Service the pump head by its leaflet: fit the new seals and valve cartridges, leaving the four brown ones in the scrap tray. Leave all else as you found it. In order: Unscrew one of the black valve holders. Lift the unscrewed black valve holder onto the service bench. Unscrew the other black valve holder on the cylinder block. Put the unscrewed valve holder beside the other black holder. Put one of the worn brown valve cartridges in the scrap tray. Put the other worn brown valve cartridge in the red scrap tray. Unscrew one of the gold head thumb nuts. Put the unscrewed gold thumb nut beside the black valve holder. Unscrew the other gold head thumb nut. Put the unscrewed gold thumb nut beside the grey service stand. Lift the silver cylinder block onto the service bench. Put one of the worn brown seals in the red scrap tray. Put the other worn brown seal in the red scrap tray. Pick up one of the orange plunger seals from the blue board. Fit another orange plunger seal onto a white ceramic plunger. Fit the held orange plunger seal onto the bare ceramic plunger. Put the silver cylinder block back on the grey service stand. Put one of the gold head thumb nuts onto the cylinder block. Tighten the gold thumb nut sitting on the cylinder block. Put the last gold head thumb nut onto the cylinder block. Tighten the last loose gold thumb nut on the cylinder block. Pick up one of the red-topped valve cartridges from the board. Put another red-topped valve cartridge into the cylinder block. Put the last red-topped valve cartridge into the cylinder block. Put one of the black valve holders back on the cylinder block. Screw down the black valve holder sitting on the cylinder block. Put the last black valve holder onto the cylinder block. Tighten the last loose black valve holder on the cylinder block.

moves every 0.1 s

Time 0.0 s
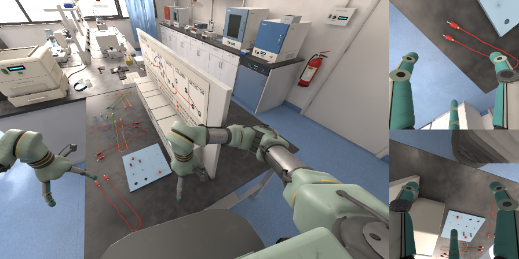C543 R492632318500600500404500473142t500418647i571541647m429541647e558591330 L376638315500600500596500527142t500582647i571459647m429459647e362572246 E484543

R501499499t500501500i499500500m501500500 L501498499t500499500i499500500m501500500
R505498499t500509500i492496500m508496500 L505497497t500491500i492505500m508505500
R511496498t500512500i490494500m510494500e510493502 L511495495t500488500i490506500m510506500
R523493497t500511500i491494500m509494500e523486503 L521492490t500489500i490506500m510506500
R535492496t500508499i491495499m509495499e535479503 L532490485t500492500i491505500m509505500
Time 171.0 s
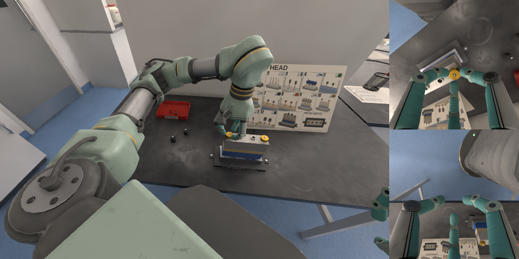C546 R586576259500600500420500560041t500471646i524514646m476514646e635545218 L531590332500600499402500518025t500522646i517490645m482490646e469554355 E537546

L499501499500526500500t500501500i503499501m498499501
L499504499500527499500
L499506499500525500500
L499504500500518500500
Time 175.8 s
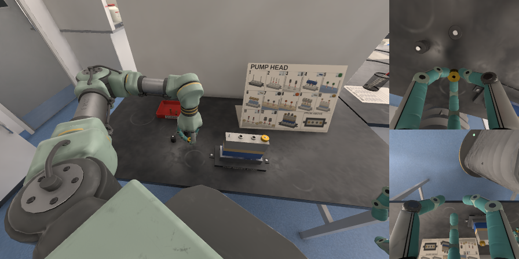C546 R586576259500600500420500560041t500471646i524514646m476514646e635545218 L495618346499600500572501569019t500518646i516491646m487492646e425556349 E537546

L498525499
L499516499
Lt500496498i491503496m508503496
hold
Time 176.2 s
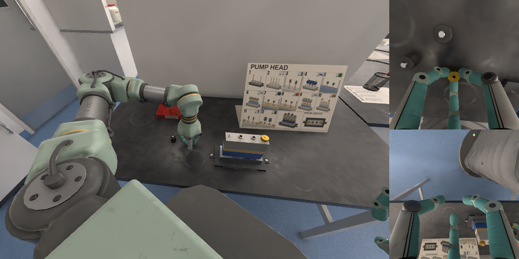C546 R586575259500600500420500560041t500471646i524514646m476514646e635544218 L495625346499600501583500555019t500518646i516491646m486492646e425559349 E537546

Lt500495498m508504496
Lt500494498i491504496m510504496
Lt500493497i489505495m511505495
Lt500494498i492504496m509504496
Lt500498499i497501499m503501499
Lt500501500i501500500m499500500
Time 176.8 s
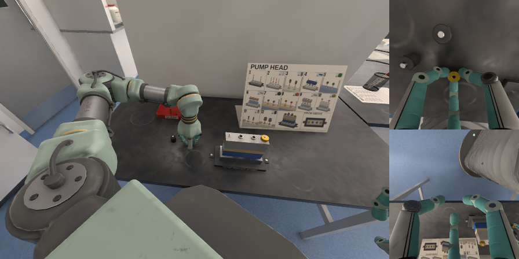C546 R586576259500600500420500560041t500471646i524514646m476514646e635545218 L495625346500600501584500555020t500519646i516491646m486491646e425559349 E537546

Lt500503500i502499500m498499500
L499500499500500500500t500504500i503498500m497498500
Lt500505500i504498500m496497500
L499500498t500507501i506496501m491495501
Lt500508501i507496501m490495501
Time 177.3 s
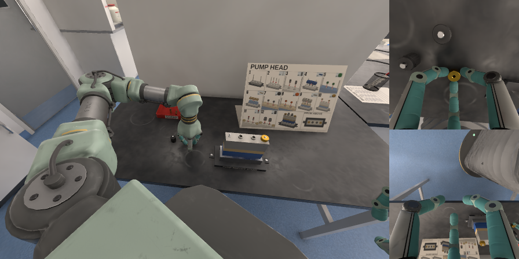C546 R586576259500600500420500560041t500471646i524514646m476514646e635545218 L495625346500600501584500555027t500523646i519489646m483489646e425559349 E537546

Lt500508501i507496501m490495501
Li506496501m492496501
L500499499499500500500t500505501m494497501
L500492499499502500500t500501500i500499500m499500500
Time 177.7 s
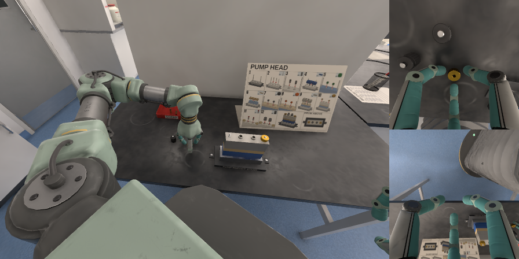C546 R586576259500600500420500560041t500471646i524514646m476514646e635545218 L495625346500600501584500554041t500529646i524486646m475486646e425559349 E537546

L499481499500507500500t500495499i494503499m506504499
L500464499500520500500t500490497i489506496m512507496
L500449498500535500500t500490497i489507496m512507496
L502436497500551500500t500501501i501499501m499499501
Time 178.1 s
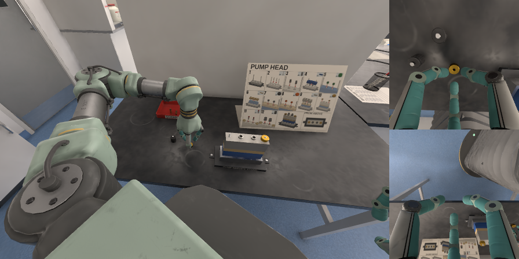C546 R586575259500600499420501560041t500471646i524514646m476514646e635544218 L495616346500600500592500539023t500522644i516491643m483491643e424554349 E537546

L506428496500562500500i507496503m494496503
L515431494500569500500
L527439492500572500500
L544452488500574500500
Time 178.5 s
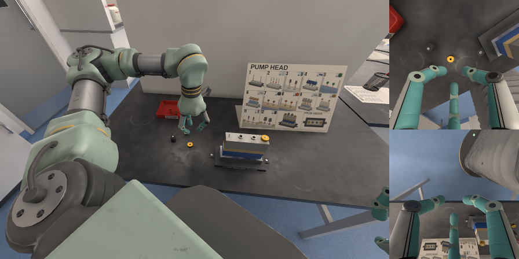C546 R586575259500600500420501560041t500471646i524514646m476514646e635544218 L499595345501600501595500469035t500526646i522487646m478487646e429541350 E537546

L560463484500574501500
L571473480500574501500
L577480478500574500500
L579483476500574499500
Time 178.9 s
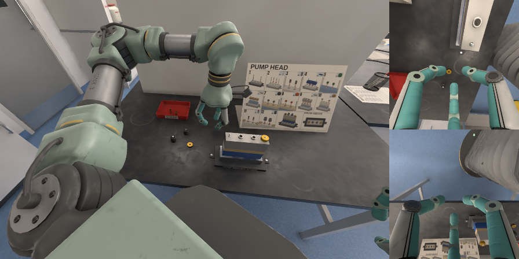C546 R586576259500600499420501560041t500471646i524514646m476514646e635544218 L519585340500600500541500409036t500526646i523487646m478487646e451530352 E537546

L579485476500573499500
L579485476500573499500
L578487477500573499500
L569497480500572499500
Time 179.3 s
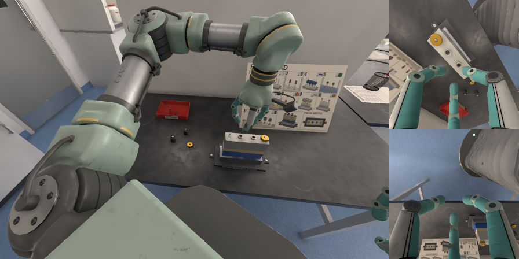C546 R586576259500600500420500560041t500471646i524514646m476514646e635544218 L545580333500600500462500407036t500526646i523487646m478487646e477523349 E537546

L556509483500567499500
L535520489500554499500
L518527494500539499500
L505527498500522499500
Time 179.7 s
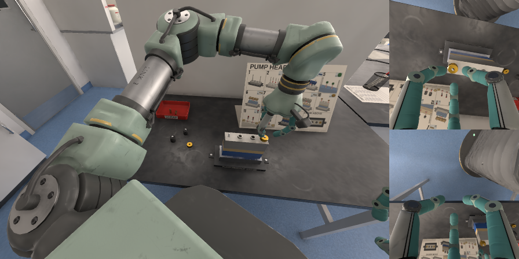C546 R586576259500600500420500560041t500471646i524514646m476514646e634544218 L560585328500600499414499449036t500526646i523487646m478487646e491523345 E537546

L500523500
L499515500
hold
hold
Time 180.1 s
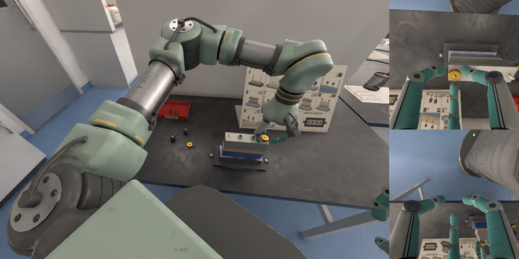C546 R586576259500600500420500560041t500471646i524514646m476514646e635544218 L560591328500600499410500457036t500526646i523487646m478487646e492527345 E537546

hold
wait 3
L498499499500498500500t500496500i496502500m504502500
L498500499500496500500
L498500499500495500500t500496500i496502500m504502500
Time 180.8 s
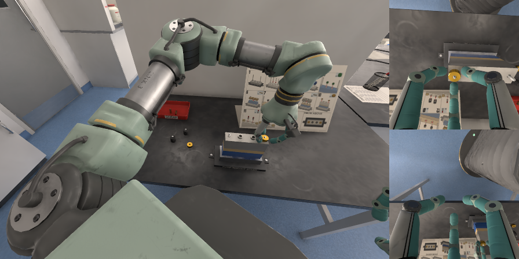C546 R586576259500600500420500560041t500471646i524514646m476514646e635544218 L560592328500600499410500456031t500523646i520488646m480488646e492527346 E537546

L498500500500492500500t500496500i496503500m504503500
L498499500500482500500t500496500i496503500m504503500
L498499500500469500500t500496500i496503500m499500500
L499499499500459500500t500496500i496502500m499500499
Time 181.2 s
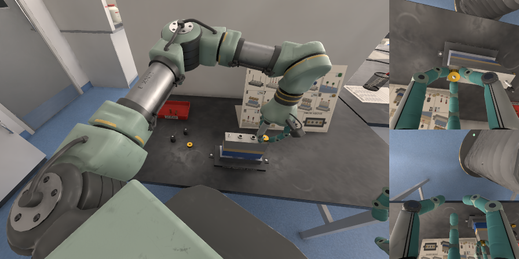C546 R586576259500600500420500560041t500471646i524514646m476514646e635544218 L560592328500600499419500441024t500519646i517491647m482488647e492528346 E537546

L499499499500455500500t500499500i497501499m504504498
L499499499500454500500t500495498i492503496m511508495
L498500500500453500500t500494497i489503495m515512494
L498500499500453500500t500492496i489505494m514513493
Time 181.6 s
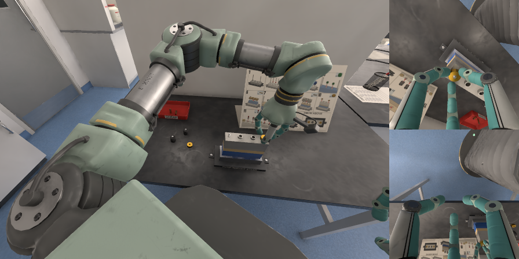C546 R586576259500600500420500560041t500471646i524514646m476514646e635544218 L560592329500600500458500409024t500519647i515492646m483483647e492529346 E537546

L498500498500455500500t500491495i489506494m512515493
L498500497500467500500t500490496i489506494m512517492
Li490507495m508509495
hold
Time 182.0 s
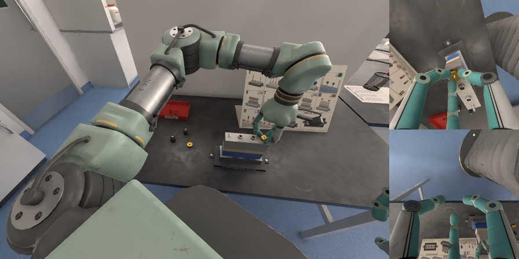C546 R586576259500600500420500560041t500471646i524514646m476514646e635544218 L560592329500600500497500400015t500517645i512492645m489489645e492530346 E537546

Li490508494m508508495
Lt500491496
hold
L498500498500492500500
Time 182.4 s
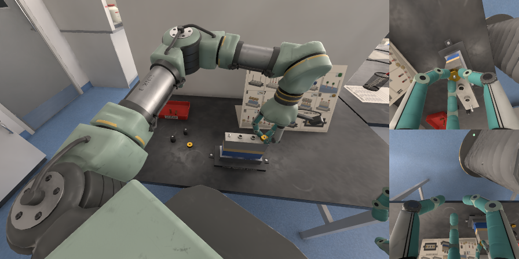C546 R586576259500600500420500560041t500471646i524514646m476514646e635544218 L560592329501600500499500400017t500518646i513491645m489488645e492530346 E537546

L498500498500478500500i490510494e502509502
L498500499500460500500
L498499499500443500500i490511493m508508495
L499500499500431500500
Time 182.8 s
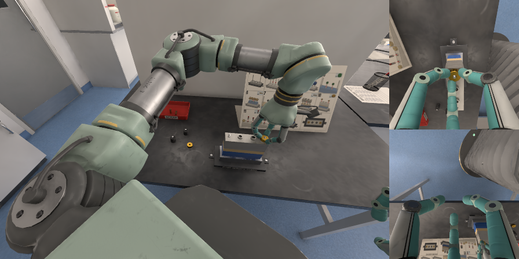C546 R586576259500600500420500560041t500471646i524514646m476514646e635545218 L560592329500600500543500410018t500518646i514491646m489488645e492533347 E537546

L499499499500424500500
L499499499500421500500m508507496
L499499499500421500500e504518502
L499499500500421500500
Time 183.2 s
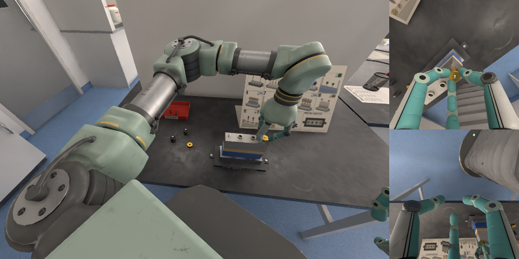C546 R586576259500600500420500560041t500471646i524514646m476514646e635545218 L560592328500600500597500474018t500518646i514492645m490488645e492537348 E537546

L500500500500421500500
L499500500500420500500
L499500500500420500500i489512493
L499500500500420500500e504521501
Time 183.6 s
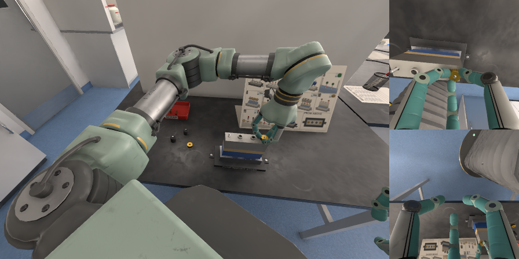C546 R586576259500600500420500560041t500471646i524514646m476514646e635545218 L560592328500600500581500558018t500518646i514492645m490488645e493542349 E537546

L499500500501420500500
L499500500501420500500
L499500500500421500500
L499500500500421500500i489511493m507506496
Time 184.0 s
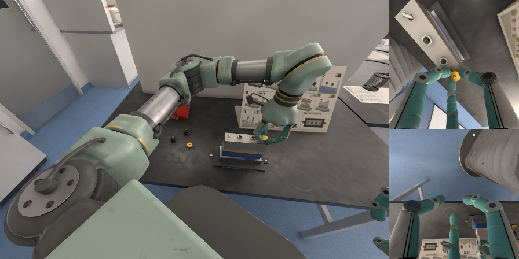C546 R586576259500600500420500560041t500471646i524514646m476514646e635545218 L560592328500600500507500600018t500518646i514492646m490488645e494549349 E537546

L498500500500421500500e507521498
L498500500500421500500
L498500500500422500500
L498499500500423500500e504513498
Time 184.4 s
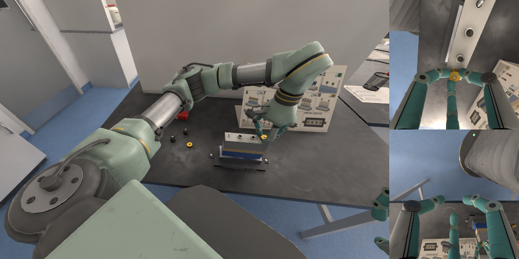C546 R586576259500600500420500560041t500471646i524514646m476514646e635545218 L560592328500600500428500570018t500518646i514492646m490487645e496554348 E537546

L498499500500425500500t501490495m505507497e504508498
L498500500500433500500
L498500500500454500500
hold
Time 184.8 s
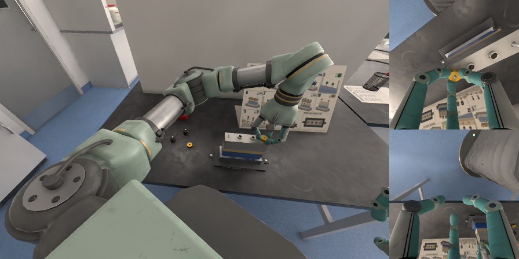C546 R586576259500600500420500560041t500471646i524514646m476514646e635545218 L560592329500600500400500509018t500518646i514492646m490487645e497557348 E537546

hold
hold
hold
L498500499500502500500t501490496i490509494m504505498
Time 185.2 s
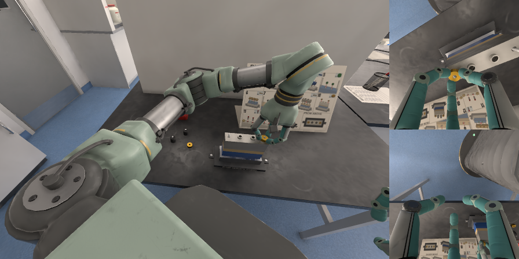C546 R586576259500600500420500560041t500471646i524514646m476514646e635545218 L560592329500600500400500505018t500518646i514492646m490487645e497558347 E537546

L498499499500506500500t500496498i496505497m502502499e498495501
L498497500500516500500t500501500i501500500m499500500e497484503
L498494500500528500500t500502500i502499500m499499500
L498492499500545500500t500503500i503499500m498499500
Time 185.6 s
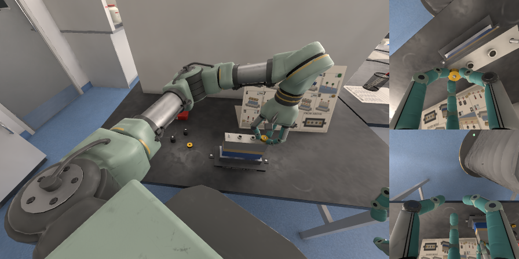C546 R586576259500600500420500560041t500471646i524514646m476514646e635545218 L560592328500600500403500524022t500520646i516490646m488487646e496554348 E537546

L497491499500560500500m498499500
L497494499500569500500t500501500
L498497499500574500500t500501500i502499500m495500500
L499498499500575500500i502499501m495501501
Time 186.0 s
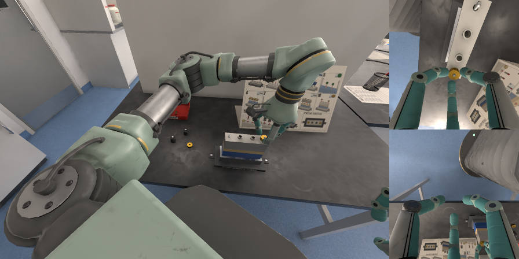C546 R586576259500600500420500560041t500471646i524514646m476514646e635545218 L560590328500600500445500584026t500522646i518490646m485486646e494547348 E537546

L499499500500576500500i502499501m495502501
L499499500500575500500m496502501
L499499500500576500500t500501500i501499500
L499498500500576500500
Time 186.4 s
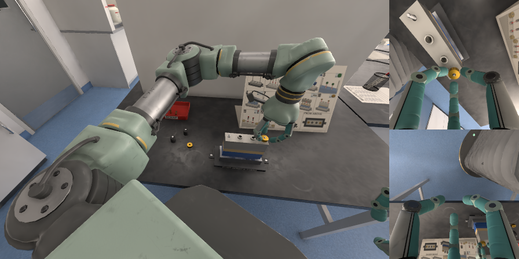C546 R586576259500600500420500560041t500471646i524514646m476514646e635545218 L560590328500600500526500597029t500523646i520489646m481488647e493541348 E537546

L498498500500576500500
L498498500500575500500
L498498499500575500500
L499498499500576500500
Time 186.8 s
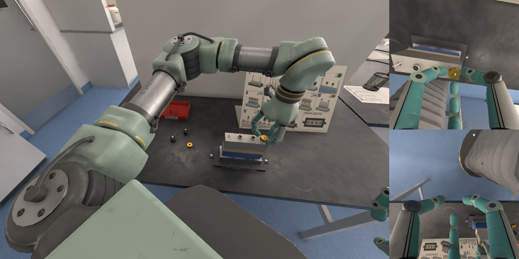C546 R586576259500600500420500560041t500471646i524514646m476514646e635545218 L560590328500600501589500545030t500523646i520488646m480489647e492535348 E537546

L499498499500576500500e501491497
L499499500500576500500
L499499500500576500500
L499498500500576500500
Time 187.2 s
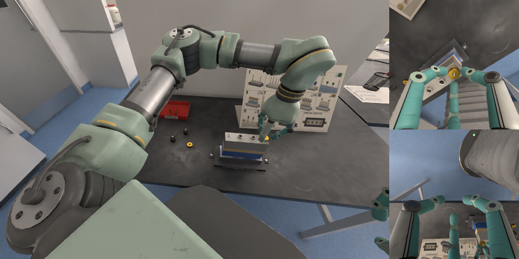C546 R586576259500600500420500560041t500471646i524514646m476514646e635545218 L560590328500600501593500463030t500523646i520488646m480489647e492531347 E537546

L498499499500576500500
L498499499500576500500
L498499499500576500500
L499500500500576500500
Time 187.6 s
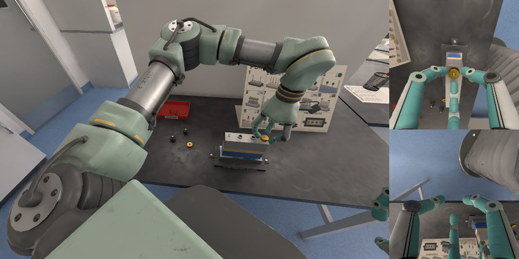C546 R586576259500600500420500560041t500471646i524514646m476514646e635544218 L560590328500600501544500410030t500523646i520488646m480489647e492527346 E537546

L499502500499576500500
L499505500500576500500
L498505500500572500500
L498504499500552500500
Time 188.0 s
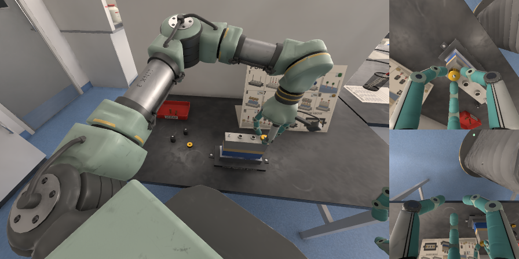C546 R586576259500600500420500560041t500471646i524514646m476514646e635545218 L560591328500600500454500411030t500523646i520488646m480489647e492525345 E537546

L498501499500529500500
hold
L499499500500504500500
hold
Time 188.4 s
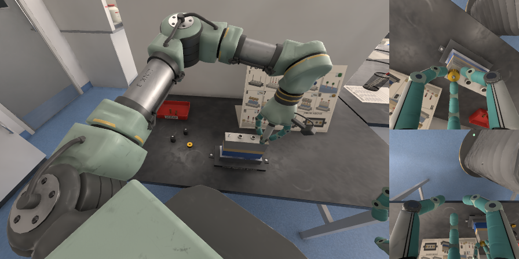C546 R586576259500600500420500560041t500471646i524514646m476514646e635545218 L560592328500600500440500420030t500523646i520488646m480489647e492525345 E537546

hold
hold
L499500499500498500500t500496500i496502500m504503500
L499500499500496500500
L499500499500494500500i496502500m505503500
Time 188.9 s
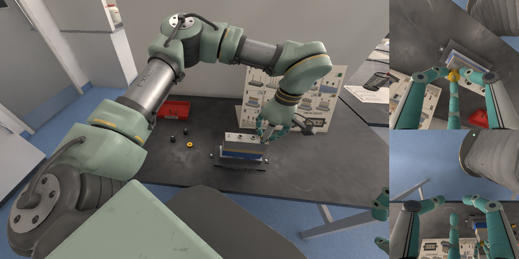C546 R586576259500600500420500560041t500471646i524514646m476514646e635545218 L560592328500600500442500419023t500520646i517490646m483491647e492525345 E537546

L499499500500491500500t500496500i496502500m505503500
L499499500500481500500t500496500i496502500m501500499
L499499500500468500500t500501500i499501500m502501499e501509503
L499500500500451500500t500497498i495503497m506504497
